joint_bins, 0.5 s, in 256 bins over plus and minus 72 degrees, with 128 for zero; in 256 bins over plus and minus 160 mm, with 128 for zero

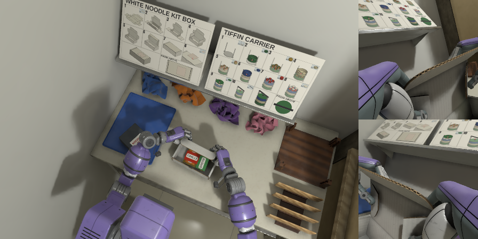R joints 63 40 -41 100 64 -31 10, 593 -64 929, 25 56 -79, 79 35 50, 19, tips 15 26 124, 20 60 125, 4 60 125, -12 57 121. L joints 53 13 -5 94 61 -63 -20, 601 70 931, 20 -57 -79, -76 42 -50, 6, tips 16 -36 123, 21 -58 125, 4 -56 124, -13 -54 122. Torso joints 417. Base. Camera 157 -100 2332, 35 17 -92, 43 -90 -1

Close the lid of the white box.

128 128 127 127 130 129 126 2 128 130 128 128 126 128 128 126 128 128 126 128 128 128 128 128 128 128 128 0 127 128 128 128 129 127 128 129 128 128 129 128 128 128 128 128
